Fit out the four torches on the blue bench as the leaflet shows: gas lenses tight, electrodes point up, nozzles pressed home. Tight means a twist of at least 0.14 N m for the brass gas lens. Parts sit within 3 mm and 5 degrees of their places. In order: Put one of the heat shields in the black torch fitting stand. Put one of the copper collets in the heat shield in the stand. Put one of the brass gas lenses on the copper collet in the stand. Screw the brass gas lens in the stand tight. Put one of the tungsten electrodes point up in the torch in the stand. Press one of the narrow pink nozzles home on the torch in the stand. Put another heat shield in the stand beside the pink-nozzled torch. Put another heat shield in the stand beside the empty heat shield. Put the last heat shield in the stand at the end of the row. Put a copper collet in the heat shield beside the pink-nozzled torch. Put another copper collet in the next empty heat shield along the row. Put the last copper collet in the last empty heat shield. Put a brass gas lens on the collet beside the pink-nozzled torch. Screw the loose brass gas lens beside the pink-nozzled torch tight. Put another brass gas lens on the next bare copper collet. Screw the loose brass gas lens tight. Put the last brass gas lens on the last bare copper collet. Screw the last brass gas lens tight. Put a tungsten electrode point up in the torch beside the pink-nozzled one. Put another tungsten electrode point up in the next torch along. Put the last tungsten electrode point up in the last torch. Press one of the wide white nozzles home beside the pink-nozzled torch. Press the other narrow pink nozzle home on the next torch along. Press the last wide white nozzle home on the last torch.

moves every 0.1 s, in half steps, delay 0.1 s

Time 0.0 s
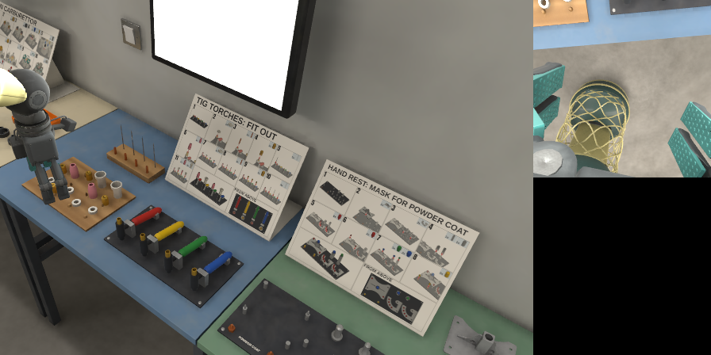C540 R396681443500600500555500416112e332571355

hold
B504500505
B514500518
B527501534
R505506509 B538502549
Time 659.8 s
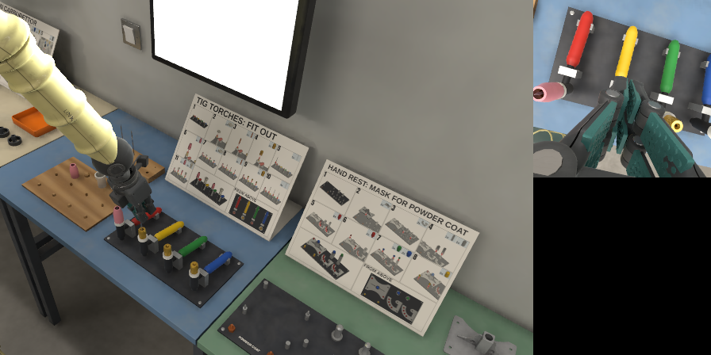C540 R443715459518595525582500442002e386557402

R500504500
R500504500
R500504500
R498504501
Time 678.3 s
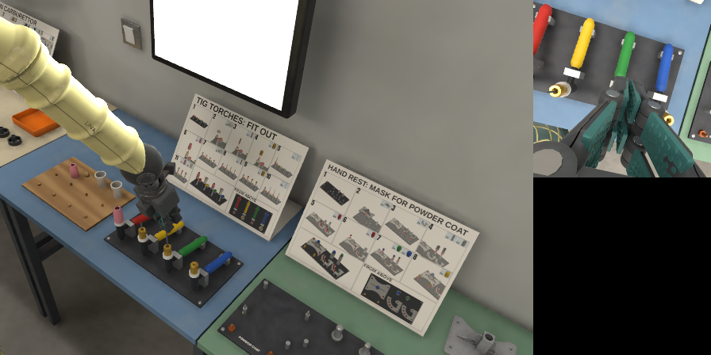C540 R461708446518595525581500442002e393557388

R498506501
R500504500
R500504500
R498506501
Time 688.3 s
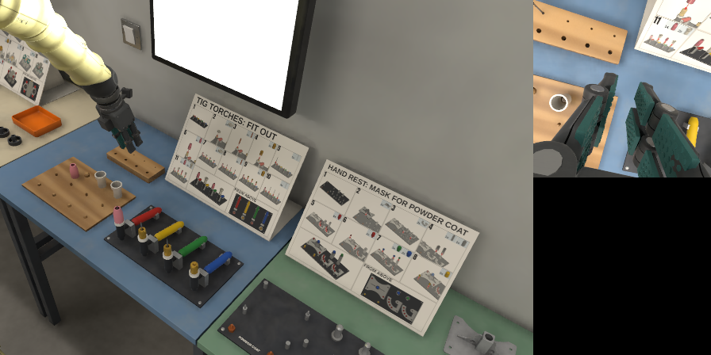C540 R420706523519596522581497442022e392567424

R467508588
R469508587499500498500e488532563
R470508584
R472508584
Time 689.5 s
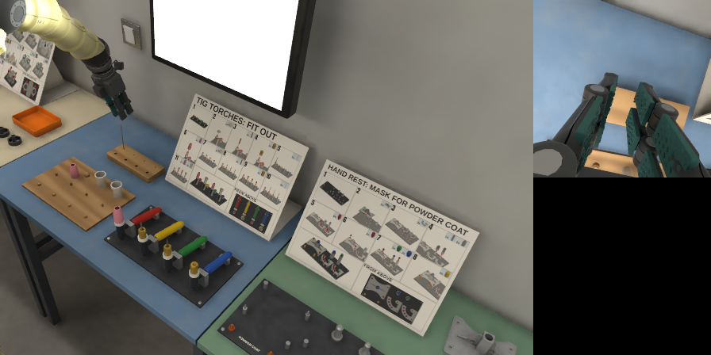C540 R402714572520596521581496441022e381589461

R501522508
hold
R500502500
hold
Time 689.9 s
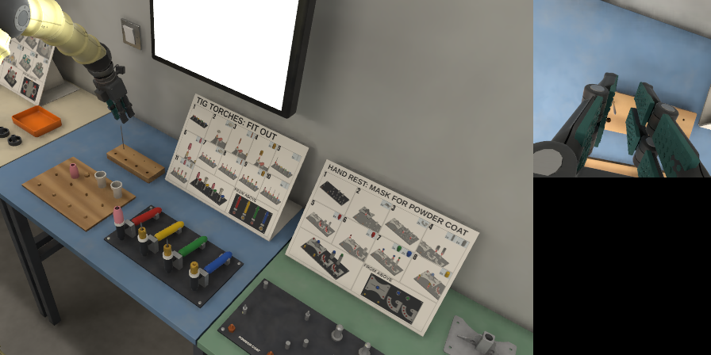C540 R403718574520596521581496441022e381593465

hold
hold
R499506498
R499514498500500500503
R499522498e509510507
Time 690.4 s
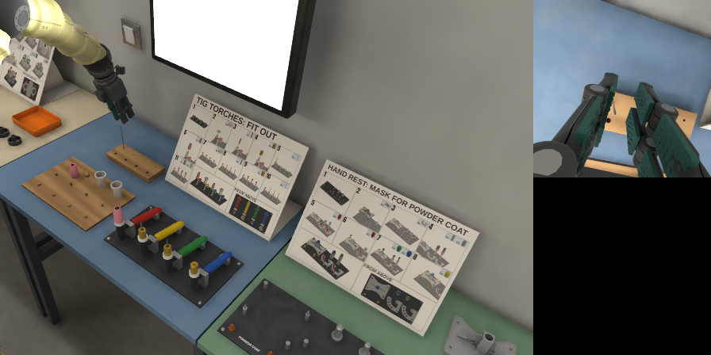C540 R403719574520596521581496442022e381593465

R499526498500500500495
R499526498
R497522499500500500494
R497516499
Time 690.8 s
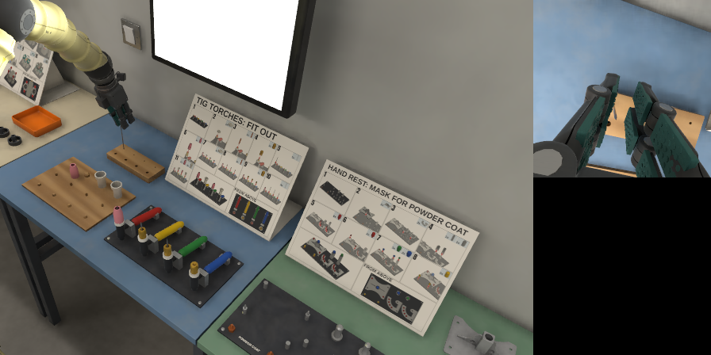C540 R403725574520596521581496441019e382595467

R500512500
R502506499
hold
hold
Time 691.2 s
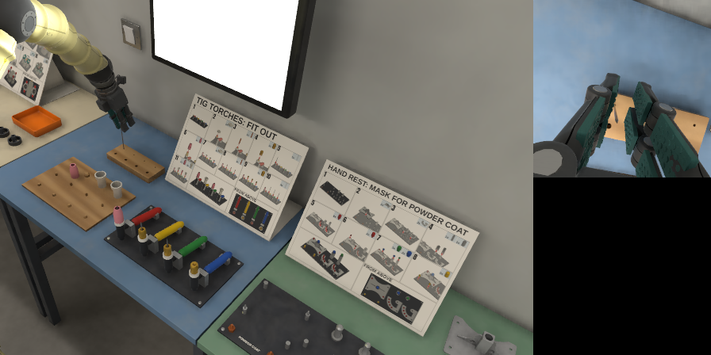C540 R403727574520596521581496441019e382597468

hold
R500500500500500500481
hold
hold
hold
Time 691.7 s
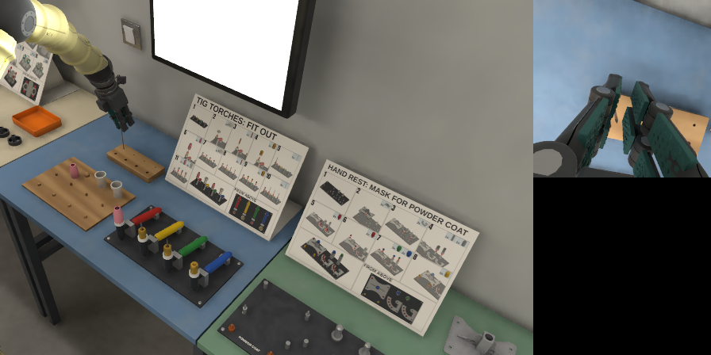C540 R403727574520596521581496442005e382597468

hold
hold
R498492501
R498482501
R498474501
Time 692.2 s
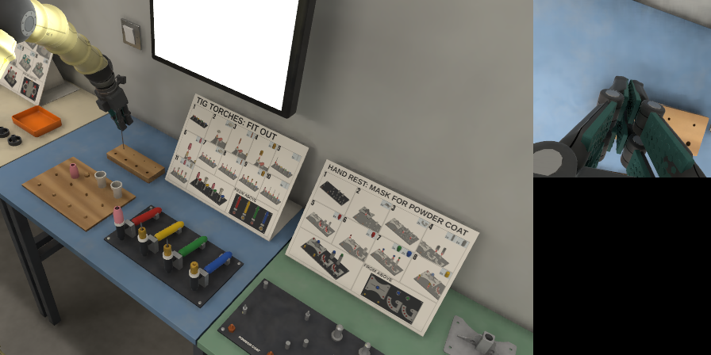C540 R403727574520596521581496442002e382596468

R500472500
R500472500
R499470503
R498468501
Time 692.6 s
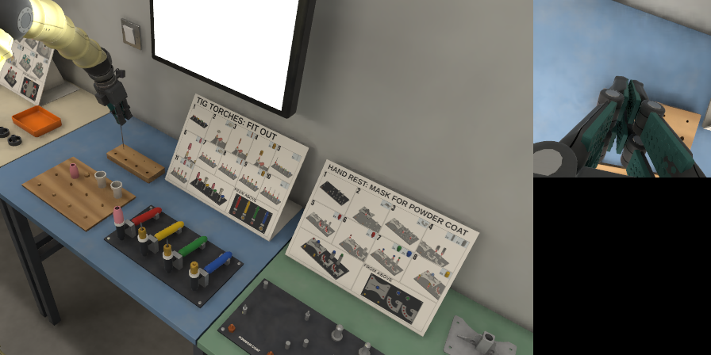C540 R403721574520596521581496442002e382594465

R500464496
R508464476
R514464454
R521470432
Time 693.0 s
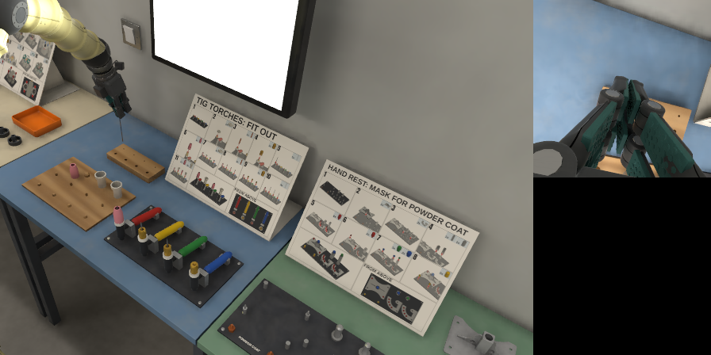C540 R403713572520596521581496442002e382589461

R525478420e521456438
R525484415501500502500
R524486413
R526484411
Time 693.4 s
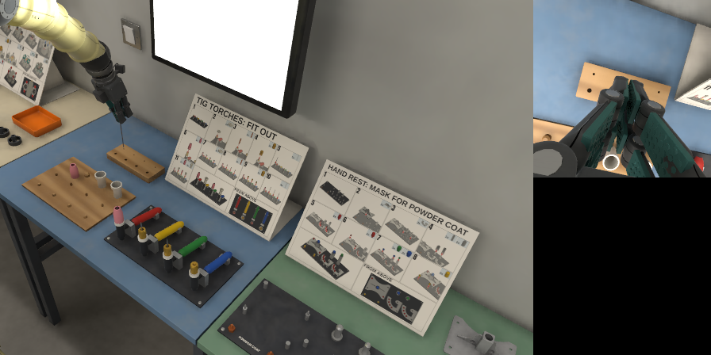C540 R408708555520595522581497442002e385579448

R526482411
R526482413500500500500
R529484414
R536486415e524474429
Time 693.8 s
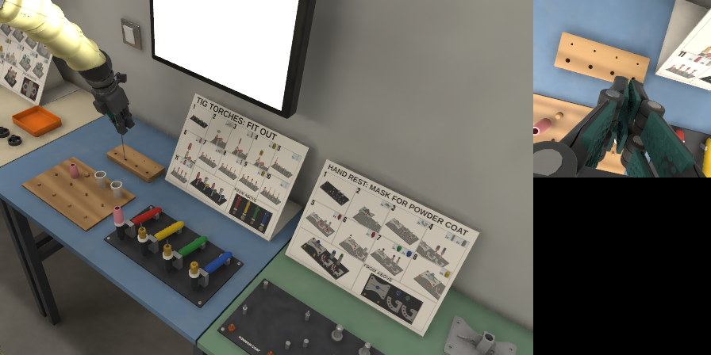C540 R414705536519595523581498442002e388570433

R539486418
R547486422500500500500
R548484424
R551486422
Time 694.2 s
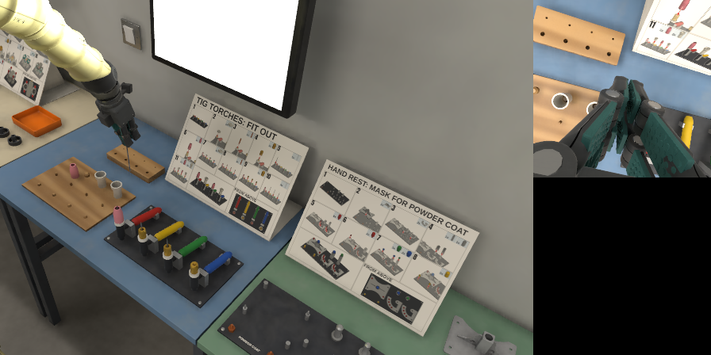C540 R423702517519595524581498442002e393565417

R553486422500500500500e537492424
R550486425
R552486424501502502500
R550486423
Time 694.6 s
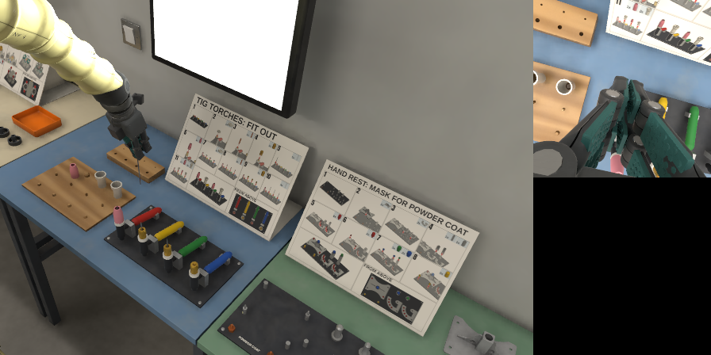C540 R434698500519595525582499442002e400563400

R548484426
R552488424e527504419
R556490427500500500500
R561494429
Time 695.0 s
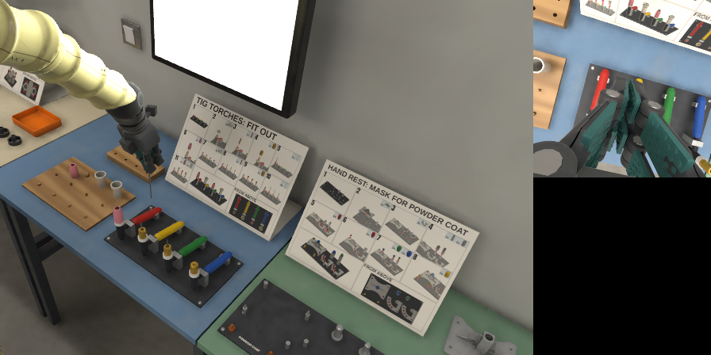C540 R446696483518595525581500442002e406563382

R563498431
R562498433499500498500e527518430
R562498433
R559500436e483492483
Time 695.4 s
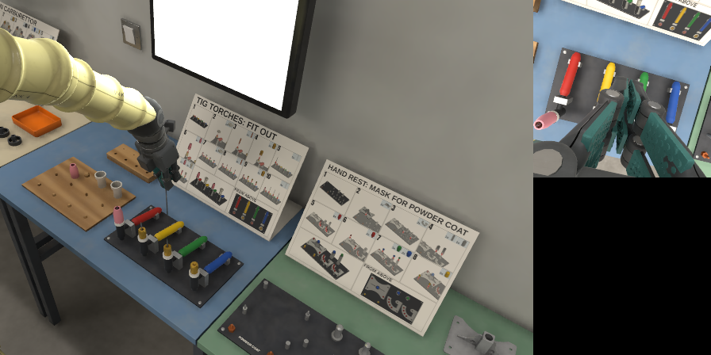C540 R459695468518595526581501442002e413567364

R555500442e445464534
R552496446e443464548
R556494440e460476535
R553496432e471484524
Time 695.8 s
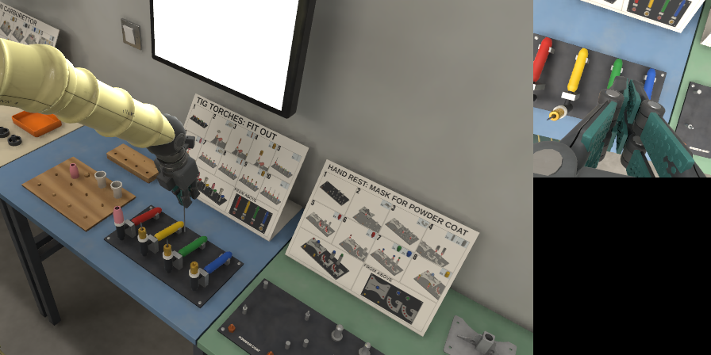C540 R472695454518595526581501442002e407563365

R544502431e474486521
R524504439e470484527
R498502451e462482534
R487502460e462482534
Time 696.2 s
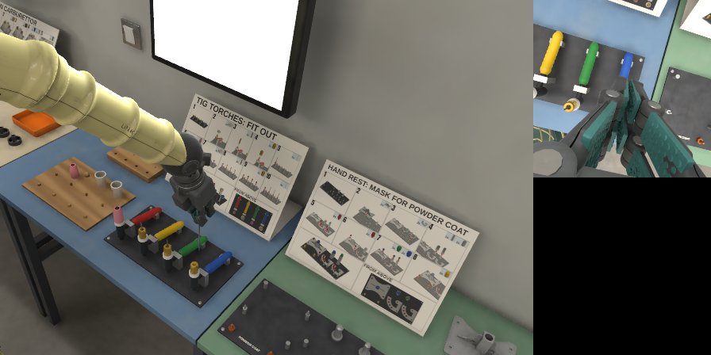C540 R482695440518595526581501442002e401560369

R487502471e470488527
R493502481
Re493496509
hold
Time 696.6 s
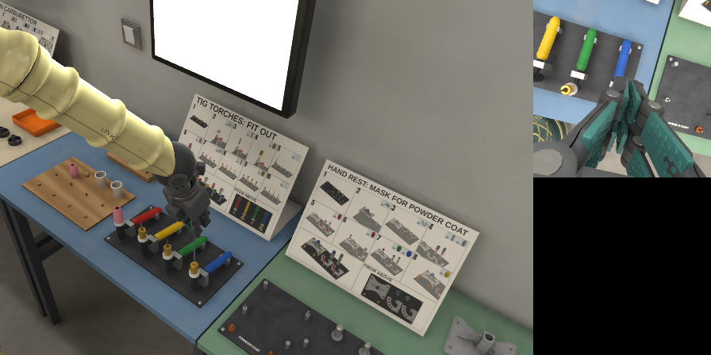C540 R479696433518595526581500442002e395557373

hold
hold
hold
R500502500
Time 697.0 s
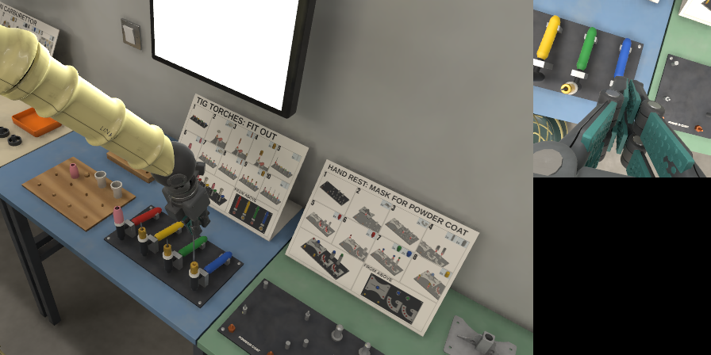C540 R479696433518595525581500442002e394557375

hold
hold
R497500499
hold
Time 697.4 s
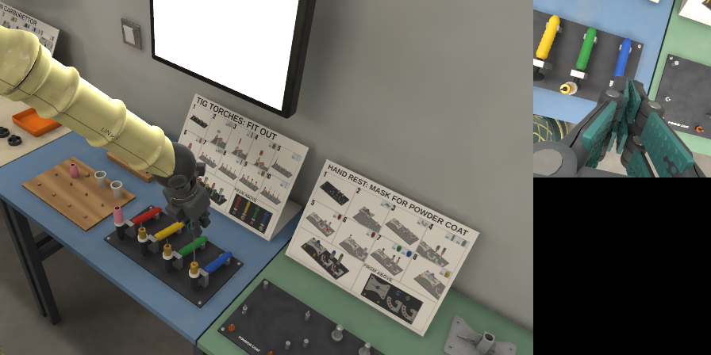C540 R479696433518595525581500442002e395557375

hold
R500500500
R501504502
R499510503
R499512503
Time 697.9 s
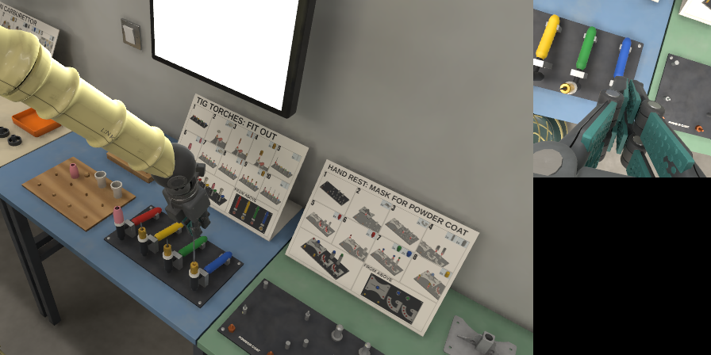C540 R479697433518595525581500442002e395557375

R498510501
R498508501
R498506501
R498506501
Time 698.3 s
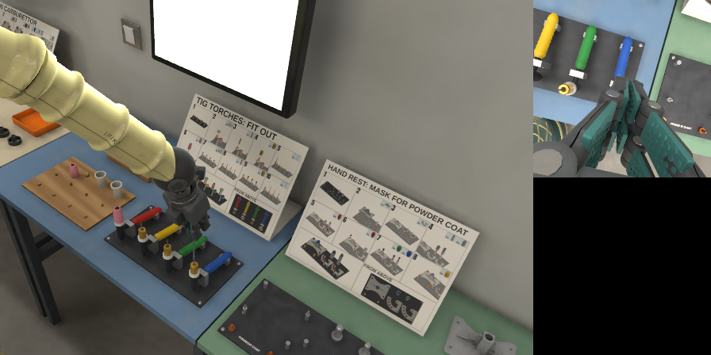C540 R479699433518595525581500442002e397558375

R498506501
R500504500
R500506500
R498506501
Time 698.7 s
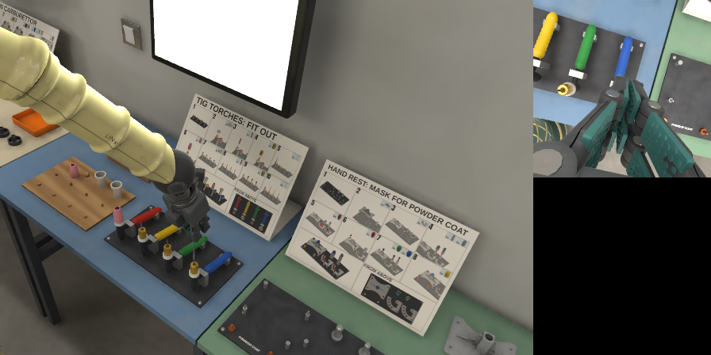C540 R479700433518595526581500442002e398558375

R498506501
R498506501
R498506501
R500506500
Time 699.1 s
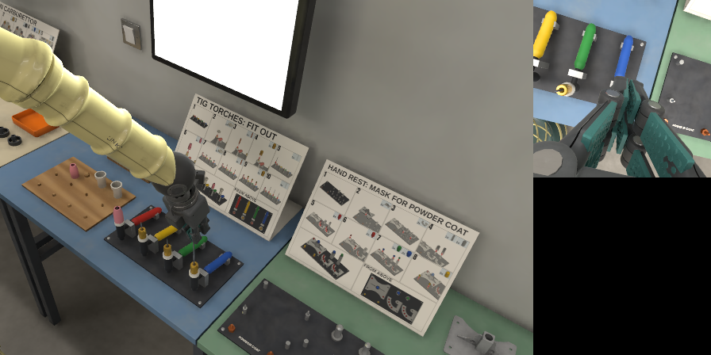C540 R479702433518595525581500442002e399559376

R500506500
R500506500
R498506501
R498506501
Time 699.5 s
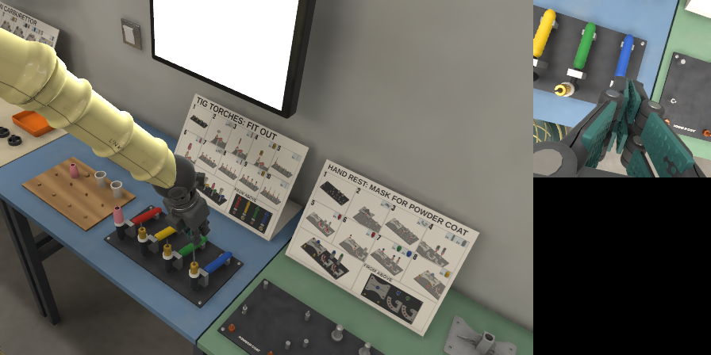C540 R479704433518595525581500442002e400559376

R500506500
R500506500
R498506501
R498504501
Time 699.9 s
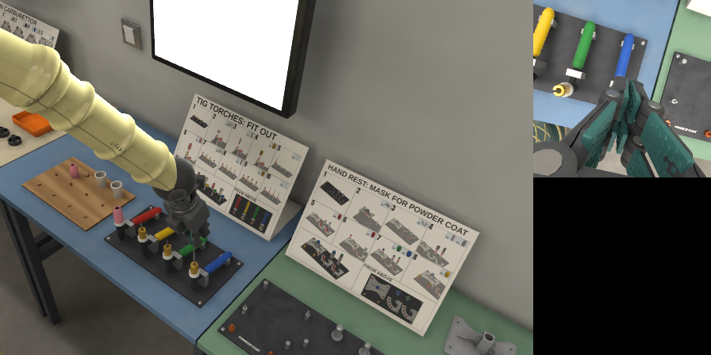C540 R479705433518595525581500442002e401560376

R498504501
R498506501
R500506500
R500506500
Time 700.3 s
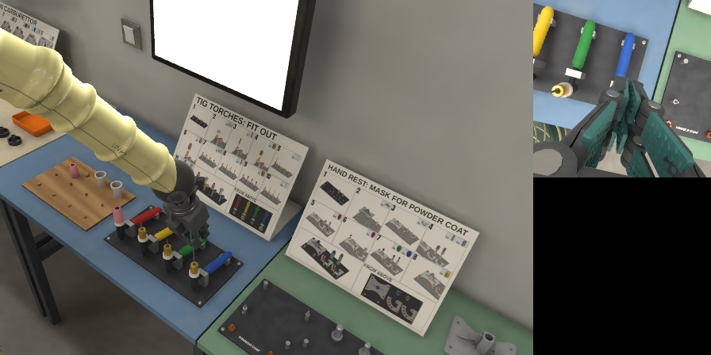C540 R479707433518595525581500442002e402560377

R498506501
R498506501
R498506501
R500506500
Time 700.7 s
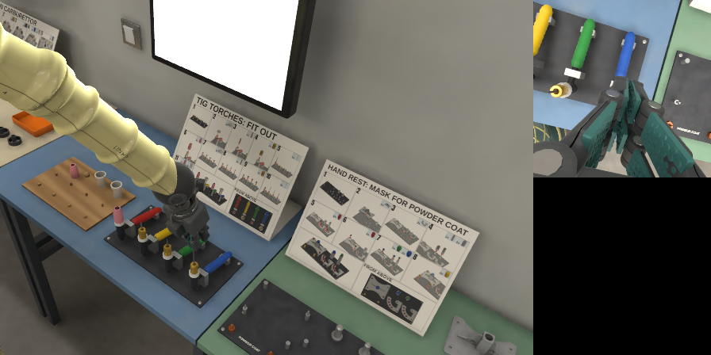C540 R479708433518595525581500442002e403561377

R500506500
R498506501
R498506501
R500506500
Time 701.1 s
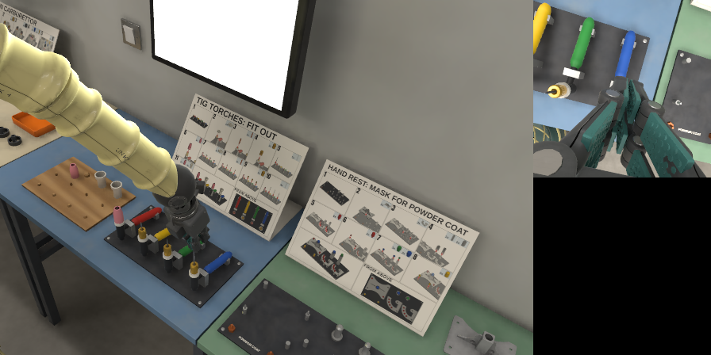C540 R479710433518595525581500442002e405562377

R500506500
R498506501
R498506501
R498506501
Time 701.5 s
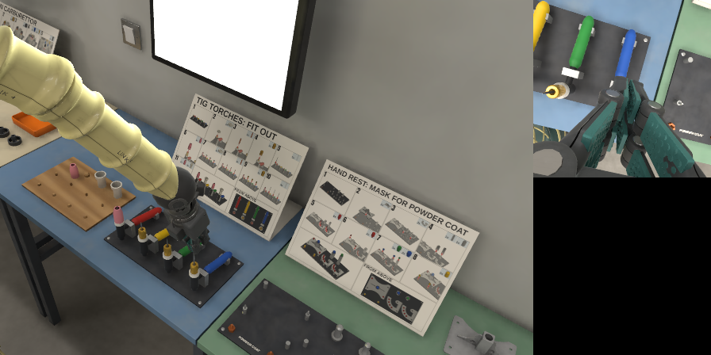C540 R479711433518595525581500442002e406562377

R500506500
R500504500
R498504501
R498506501
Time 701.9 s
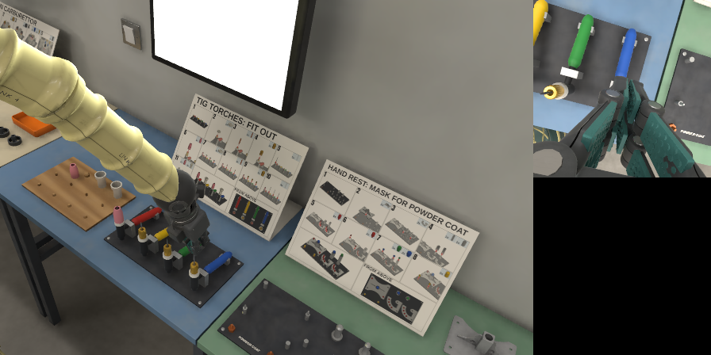C540 R479713433518595525581500442002e407563378

R498506501
R500508500
R500506500
hold
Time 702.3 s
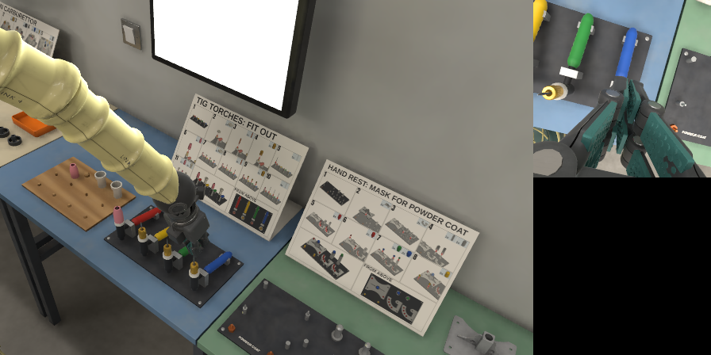C540 R479714433518595525581500442002e408563378

R498500501
hold
hold
hold
R500502500
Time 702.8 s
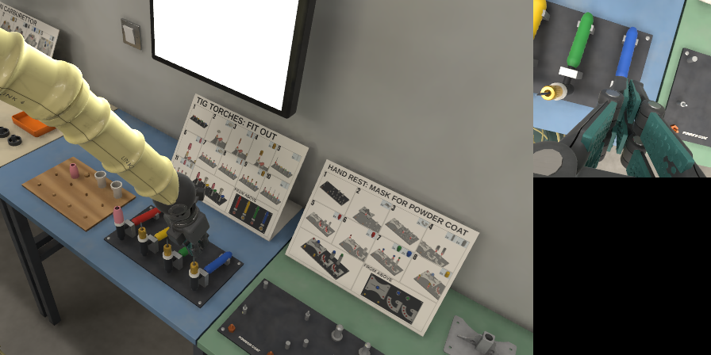C540 R479715433518595525581500442002e408564378

hold
R498504501
R498504501
R498504501
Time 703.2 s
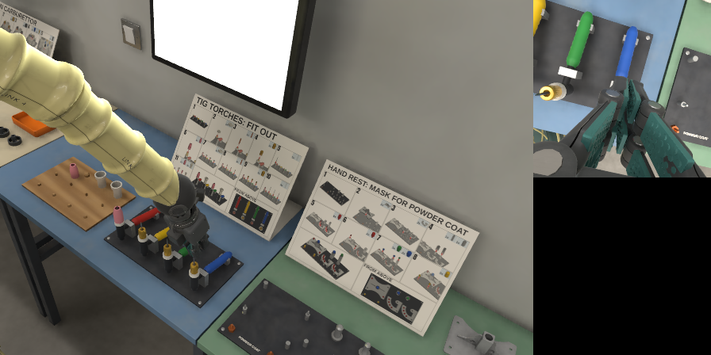C540 R479715433518595525581500442002e409564378

hold
R498502501
R500504500
R500504500
